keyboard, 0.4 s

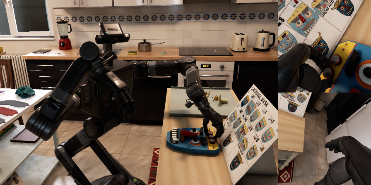R -80 360 827, 0 100 0, 82 0 -57, 96, tips 15 -12 123, 21 106 124, 4 106 125, -13 107 122, -28 104 102. L 332 608 1044, 0 100 0, -78 0 62, 25, tips 15 -25 124, 23 -65 125, 6 -64 125, -10 -43 56, -22 -42 51. Base. Camera 651, -1 34 94, 100 3 0

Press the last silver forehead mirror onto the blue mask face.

L> d1 r23 w3 z8 thumb 0 4 0 index 0 -4 0 middle 0 -5 0 ring 0 1 2
